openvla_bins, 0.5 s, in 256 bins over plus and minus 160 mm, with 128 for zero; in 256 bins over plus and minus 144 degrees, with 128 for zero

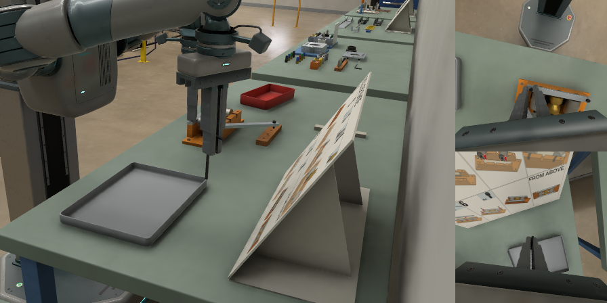R -28 -9 812, -5 92 40, -71 25 -66, 4. L -95 -100 1231, -5 92 39, 2 -39 92, 16. Base. Camera 467, 5 -92 -39

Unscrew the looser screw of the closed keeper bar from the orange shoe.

128 128 128 128 128 128 0 127 128 128 125 176 148 31 128 128 128
